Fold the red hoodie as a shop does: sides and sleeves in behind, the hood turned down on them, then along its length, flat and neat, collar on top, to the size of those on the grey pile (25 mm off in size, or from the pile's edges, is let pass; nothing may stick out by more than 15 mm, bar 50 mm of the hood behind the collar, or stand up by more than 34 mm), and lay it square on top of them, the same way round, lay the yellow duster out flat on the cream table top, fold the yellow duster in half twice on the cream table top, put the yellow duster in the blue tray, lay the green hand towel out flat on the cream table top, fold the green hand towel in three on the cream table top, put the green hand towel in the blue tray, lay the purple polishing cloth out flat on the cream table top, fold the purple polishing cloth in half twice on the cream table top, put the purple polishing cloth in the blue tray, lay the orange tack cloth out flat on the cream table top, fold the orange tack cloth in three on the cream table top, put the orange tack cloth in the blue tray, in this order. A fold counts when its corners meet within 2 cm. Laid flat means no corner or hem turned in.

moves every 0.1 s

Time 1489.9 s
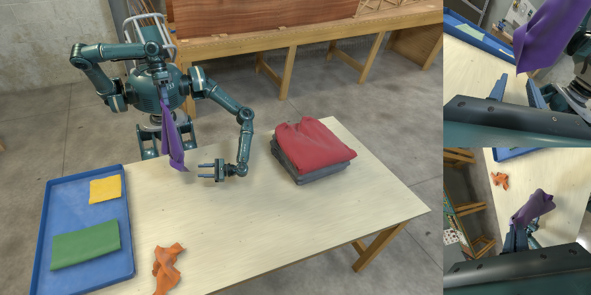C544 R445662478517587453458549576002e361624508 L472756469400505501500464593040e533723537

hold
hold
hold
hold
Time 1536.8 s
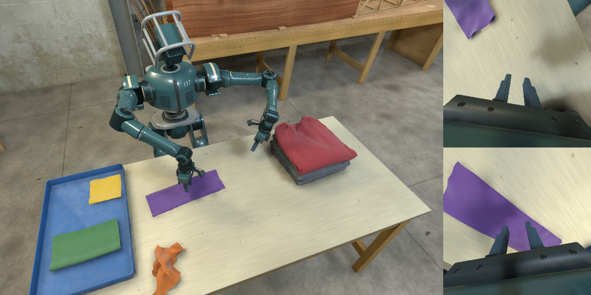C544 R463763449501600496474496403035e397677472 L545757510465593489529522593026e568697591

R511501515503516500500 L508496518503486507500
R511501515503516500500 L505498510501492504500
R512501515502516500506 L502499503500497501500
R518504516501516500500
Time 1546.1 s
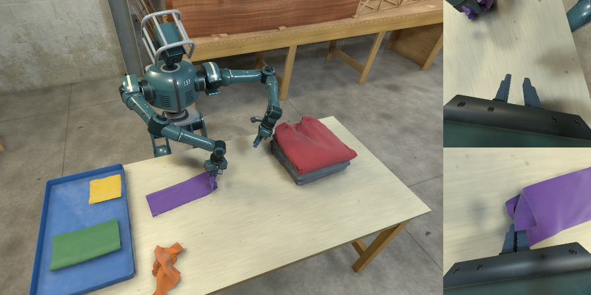C544 R490778474482598493410481461003e430696485 L547756515461591486514521597026e568695597

R492483495
R491484495
R491484496
R491485496
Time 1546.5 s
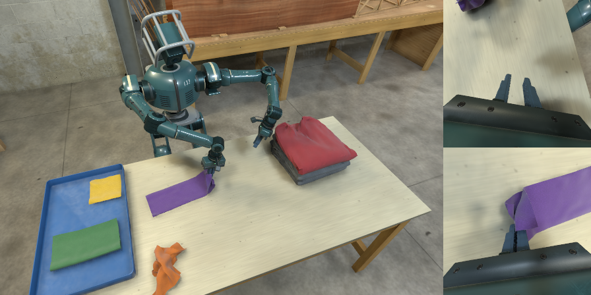C544 R486770472481598492410479461003e427690482 L547756515461591486514521597026e568695597

R492487496500500500500
R495492497
hold
R500500500
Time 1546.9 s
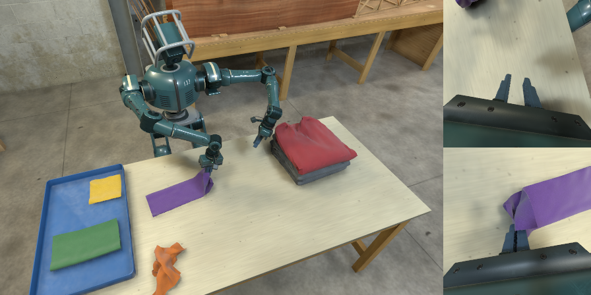C544 R484766471481598492410479461003e424687481 L547756515461591486514521597026e568695597

hold
R501501500
R504506502
R507511504500500499500
R509512504500500498500
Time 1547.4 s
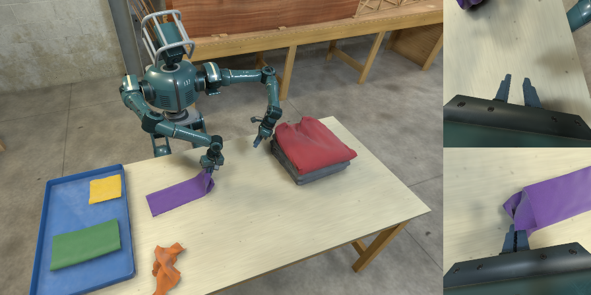C544 R485769472481598493410480461003e425689482 L547756515461591486514521597026e568695597

R509512504500500498500
R510513505500500498500
R510512504500500498500
R507511503
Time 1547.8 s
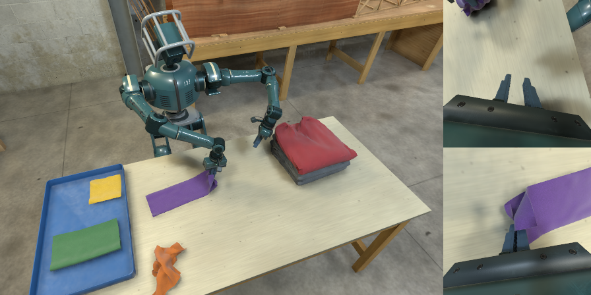C544 R490774474484598493410482461003e429693484 L547756515461591486514521597026e568695597

R504511502
R503511502
R503512502
R504512502
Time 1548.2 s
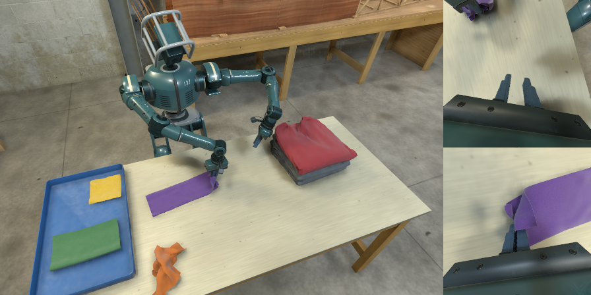C544 R491779475484598493410483461003e431697485 L547756515461591486514521597026e568695597

R504511501
R502507501
hold
hold
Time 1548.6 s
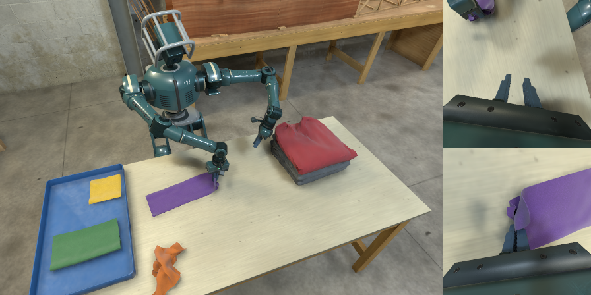C544 R492782475484598493410483461003e432699487 L547756515461591486514521597026e568695597

hold
R500500500500500500521
R501499500
hold
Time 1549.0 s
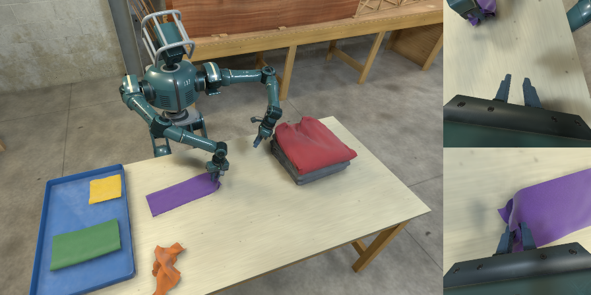C544 R492782475484598493410483461022e432699487 L547756515461591486514521597026e568695597

R501499501
R502499501
R502499501
hold
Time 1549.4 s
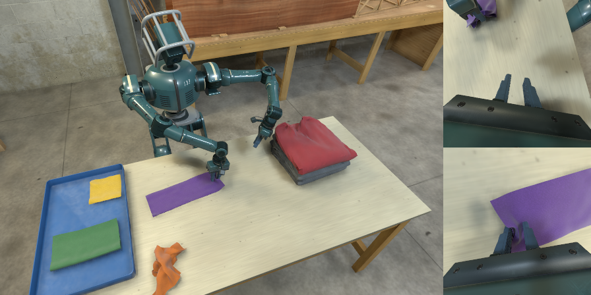C544 R493782475484598493410483461024e433699487 L547756515461591486514521597026e568695597

hold
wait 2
R500502500502500497500
R500504500503500495500
R500505500503500494500
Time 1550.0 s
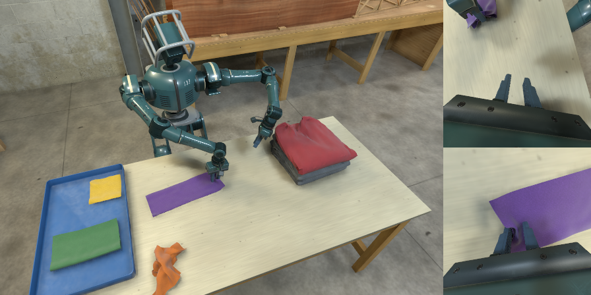C544 R493783476489599496409488460024e431699486 L547756515461591486514521597026e568695597

R500505501502500494496
R500503501501500496500
R501501500501500499493
R502500501500500500500
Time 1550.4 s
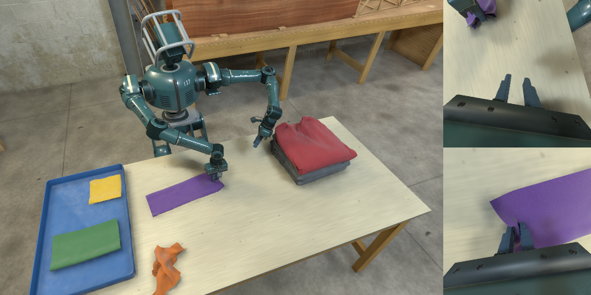C544 R493784476494600498408493460014e428700484 L547756515461591486514521597026e568695597

R503500502500500500497
hold
R502500500500500500497
R503500500
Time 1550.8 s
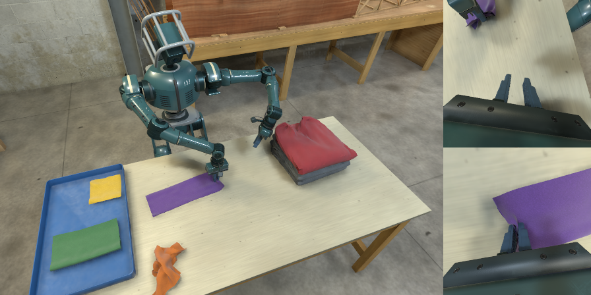C544 R494784476494600497408493460007e429700484 L547756515461591486514521597026e568695597

R503500501500500500497
R502500501
R502501500
R502502500500500500503
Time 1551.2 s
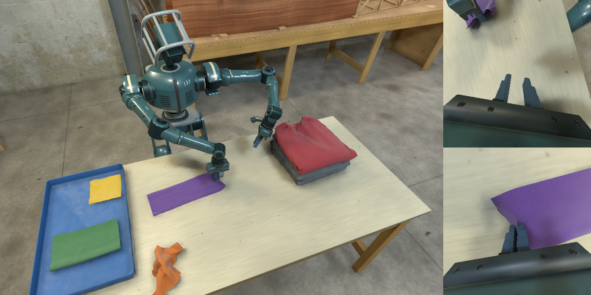C544 R495784476494600497408493460004e430700485 L547756515461591486514521597026e568695597

hold
R500501500
R500500500500500500495
hold
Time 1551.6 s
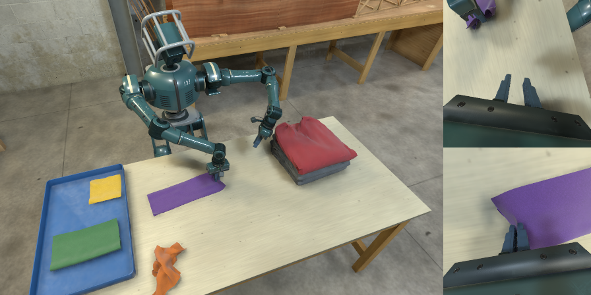C544 R495784476493600497408493460003e430701485 L547756515461591486514521597026e568695597

hold
R500501500
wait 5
R500500500
hold
hold
R499492499499500502500
R497483499498500504500
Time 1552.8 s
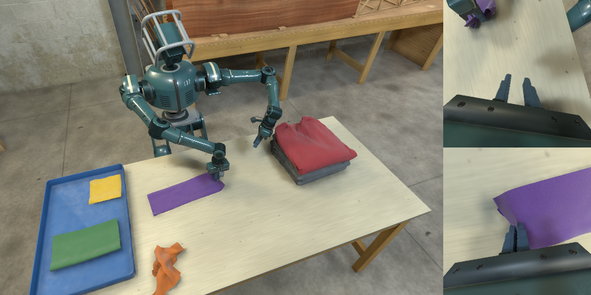C544 R495783476492600497409492460003e430700485 L547756515461591486514521597026e568695597

R496479499498500505500
R496478499498500504500
R494480497
R490481495
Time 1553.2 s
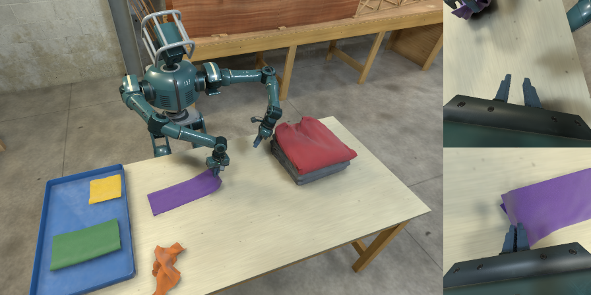C544 R493773475487599494409486461003e429693484 L547756515461591486514521597026e568695597

R489482495
R489481496
R489481496
R490482496500500499500
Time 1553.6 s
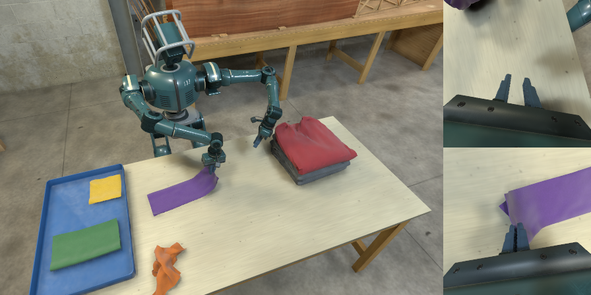C544 R488765473488599494409486461003e424687481 L547756515461591486514521597026e568695597

R494490498
R498497500
R500500501501500501500
hold
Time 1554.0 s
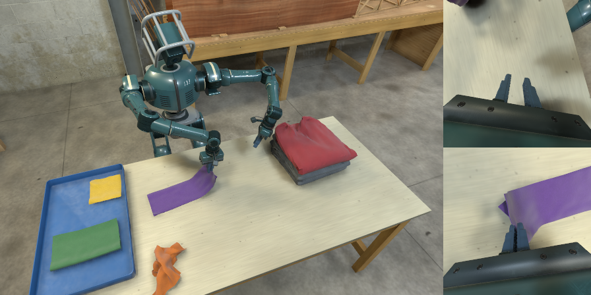C544 R486762473488599494409487461003e421685480 L547756515461591486514521597026e568695597

hold
hold
R494495496500500498500
R487490492501500496500
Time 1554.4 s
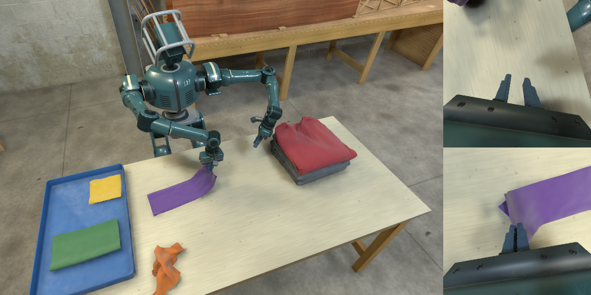C544 R486761472489599494409488460003e420684479 L547756515461591486514521597026e568695597

R484488491502500496500
R484488492502499497500
R485488493502499496500
R485487493502500496500
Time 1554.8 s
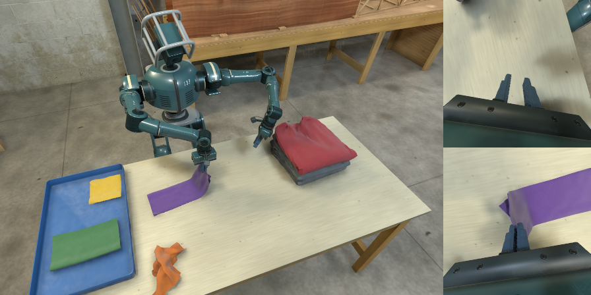C544 R479756469496600497409495459003e409680474 L547756515461591486514521597026e568695597

R485487492502500496500
R485488492502499496500
R484491492502499496500
R483495491502500496500
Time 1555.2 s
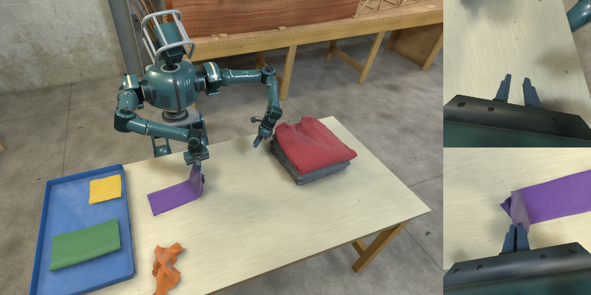C544 R472751465502600500409502458003e398678472 L547756515461591486514521597026e568695597

R482497491502500495500
R481497492503500495500
R481496492503500495500
R482496492502500495500
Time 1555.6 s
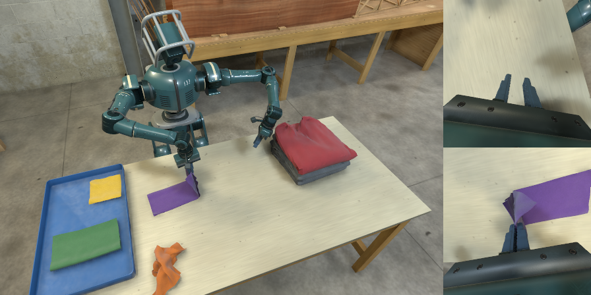C544 R463749461510599504409510459003e386679470 L547756515461591486514521597026e568695597

R482497492502500495500
R482497491503500495500
R482501491503500494500
R482505491502500494500
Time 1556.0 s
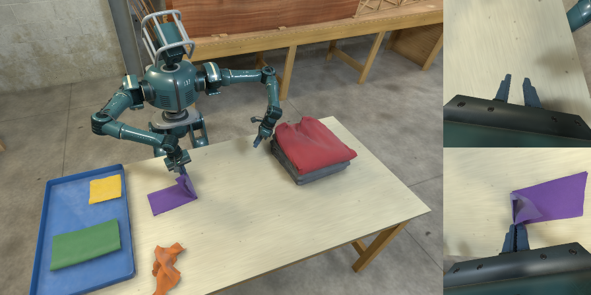C544 R455748457518598508411519460003e374681470 L547756515461591486514521597026e568695597

R482506492503499494500
R483506492503499494500
R483506493503500494500
R482505493503500493500
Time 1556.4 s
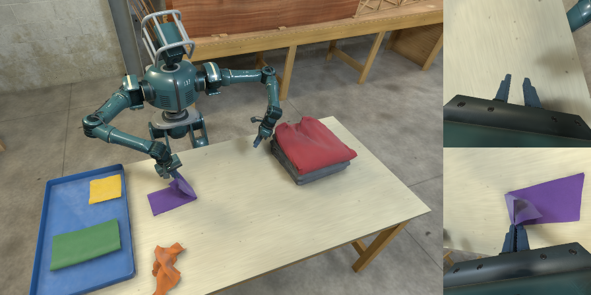C544 R448751453526596512413529460003e363686472 L547756515461591486514521597026e568695597

R481505492502499493500
R482507492502499494500
R484510492503500495500
R485512492503500495500
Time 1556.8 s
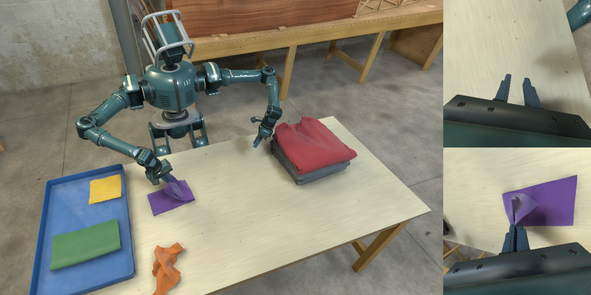C544 R441754450535593515416538460003e355690474 L547756515461591486514521597026e568695597

R486513492502500495500
R486513493502500494500
R486512493502500495500
R486512493502500495500
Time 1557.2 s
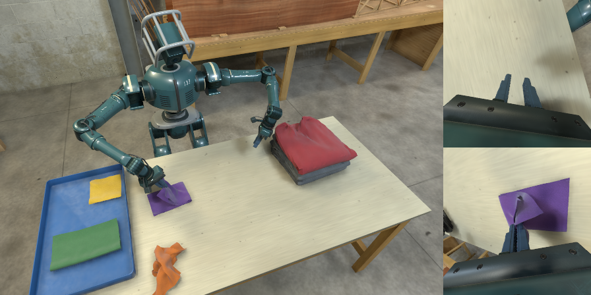C544 R434760446543588519420547462003e349695477 L547756515461591486514521597026e568695597

R486513493502500495500
R487514493503500495500
R488514493503500495500
R488514494502500495500
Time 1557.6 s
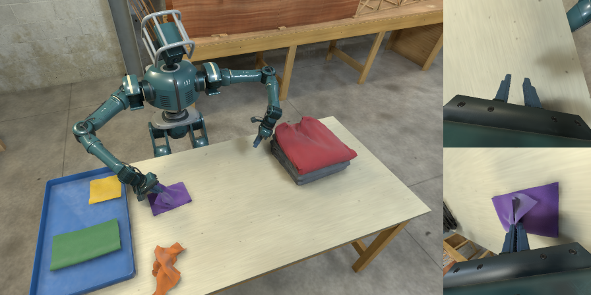C544 R428766443549584523424554464003e346700478 L547756515461591486514521597026e568695597

R487514495501500496500
R488514495501500496500
R489514494502500496500
R490512495502500496500
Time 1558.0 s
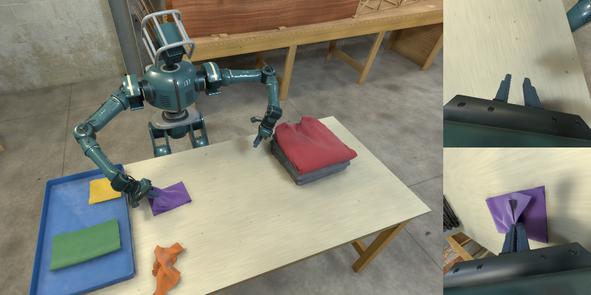C544 R423771441554581525427559465003e345705480 L547756515461591486514521597026e568695597

R494507497
hold
hold
hold
hold
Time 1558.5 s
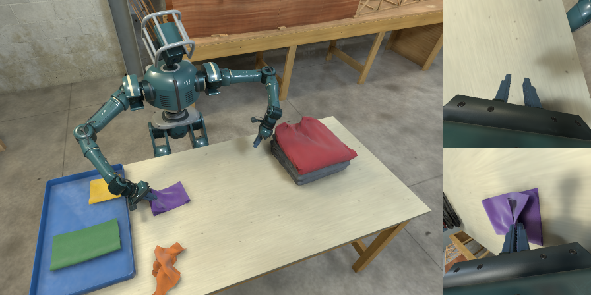C544 R421774440556579526429561466003e345706480 L547756515461591486514521597026e568695597

hold
R499504499501500499500
R497509499
R496511498501500499500
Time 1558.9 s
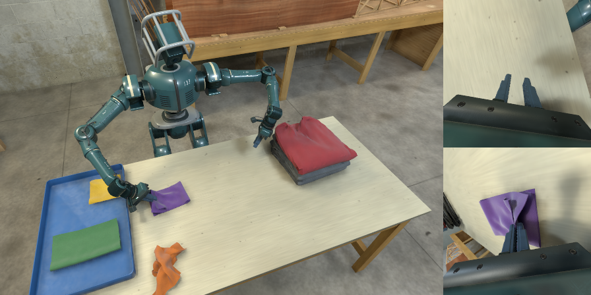C544 R420776439557578527430563466003e345707480 L547756515461591486514521597026e568695597

R496510498501501498500
R496510498
R496509498501500499500
hold
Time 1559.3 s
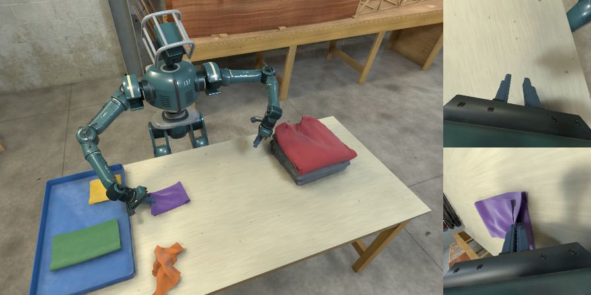C544 R418781439558576528431564468003e346710480 L547756515461591486514521597026e568695597

hold
R500500500
hold
R500500500500500500519
R501499500
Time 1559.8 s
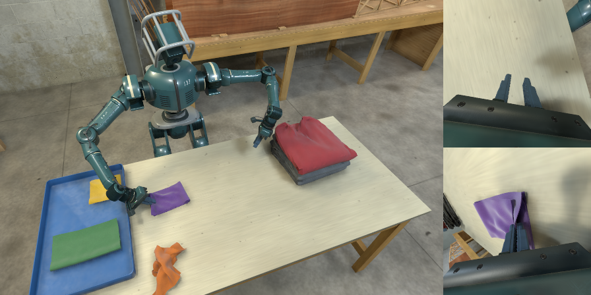C544 R418781439558577527431564468008e346710480 L547756515461591486514521597026e568695597

R502497501
R503497501
R502498501
R502498502
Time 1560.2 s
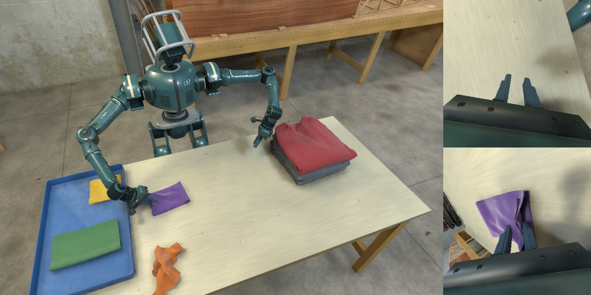C544 R419780439558577527431564468022e346710480 L547756515461591486514521597026e568695597

R502498502
hold
hold
hold
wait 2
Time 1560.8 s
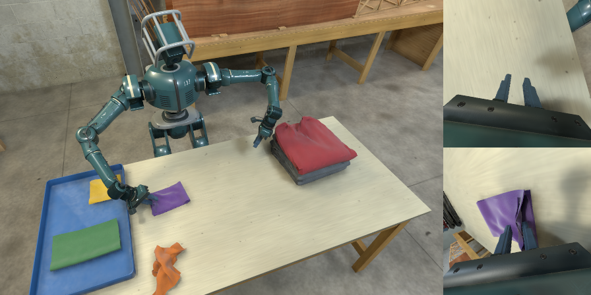C544 R420779440558577527431564468022e346710480 L547756515461591486514521597026e568695597

R497501498498500504503
R495501497496500509500e500488497
R494501496495500511500
R494501496495500511500
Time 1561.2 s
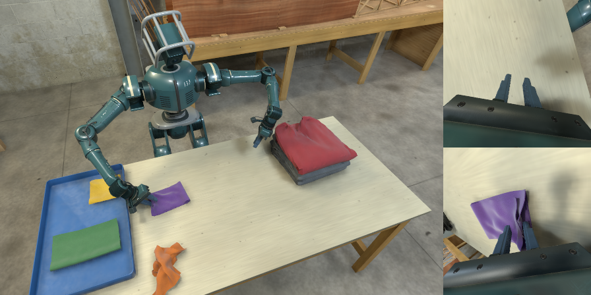C544 R418780438550584523424555465025e346706479 L547756515461591486514521597026e568696597

R494500496494500511500
R493500496494500511500
R493501497496500510500
R493503497496499510500
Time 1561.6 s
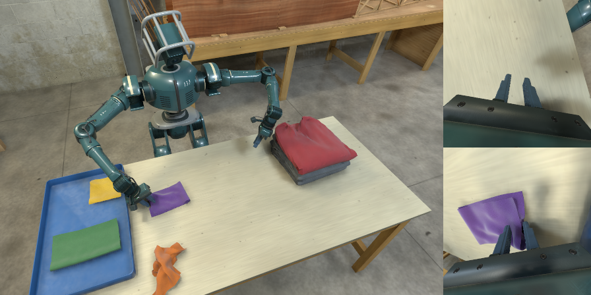C544 R415780437535592516417539461025e347702478 L547756515461591486514521597026e568696597

R493503497496499510500
R493503497496500509500
R493503496495500509500
R492503496495500510500
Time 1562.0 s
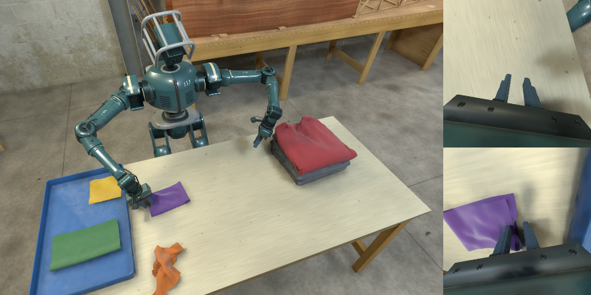C544 R412781435521597510412523458025e349699477 L547756515461591486514521597026e568696597

R492502496496500509500
R491502496497500508500
R490501496497500507500
R490500495497500506500
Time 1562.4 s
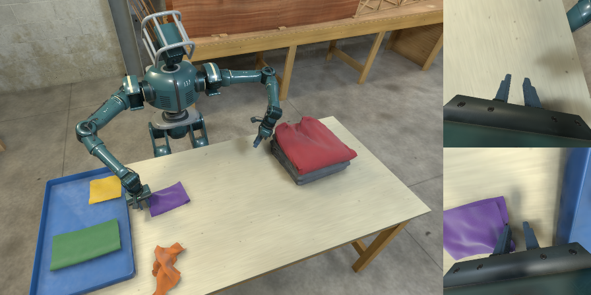C544 R408782433509600504410510457025e351697476 L547756515461591486514521597026e568696597

R494494497498500504500
R497486498
R498483499
R498484500
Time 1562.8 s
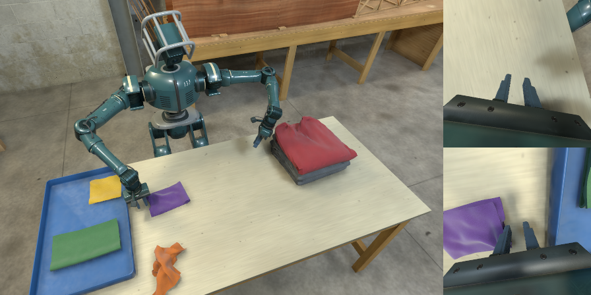C544 R406777432506600502410506457025e350695476 L547756515461591486514521597026e568696597

R500486501501500499500
R503486502502500497500e498492502
R504487503502500496500
R504487502501500497500
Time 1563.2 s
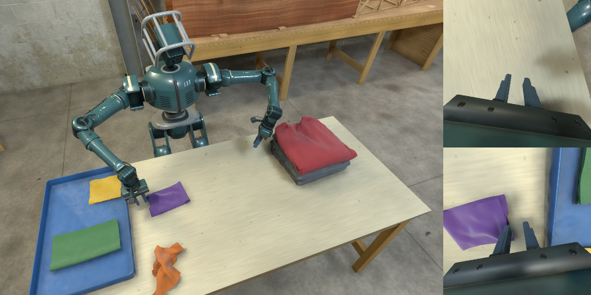C544 R407771433509599504410510457025e348692477 L547756515461591486514521597026e568696597

R503488502502500497500
R503489502502500497500
R502493501501500498500
hold
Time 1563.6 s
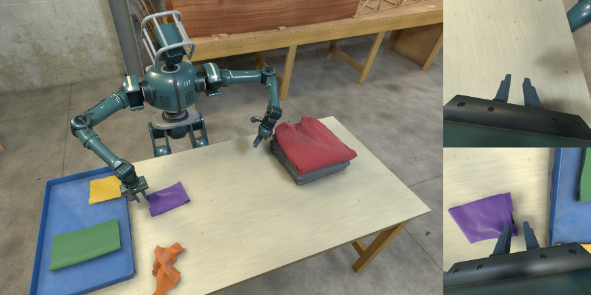C544 R408767434513599506411514457025e347691478 L547756515461591486514521597026e568696597

R500500500
hold
R502502499500500500506
R512512492499500502500
R523523485498500505500
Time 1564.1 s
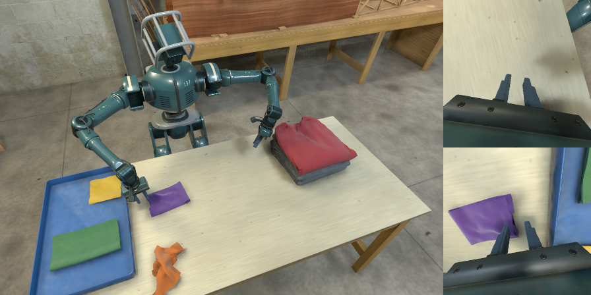C544 R410769432512599505410513457031e350692476 L547756515461591486514521597026e568696597

R527527482497500506497
R525524483497500506500
R515514491498500504500
R505505497
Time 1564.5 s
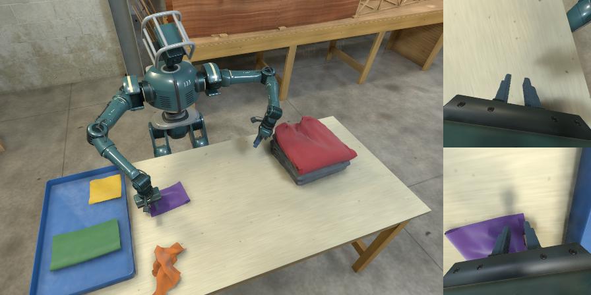C544 R420778426504600502410505457028e365696471 L547756515461591486514521597026e568696597

hold
hold
hold
hold
R500501500
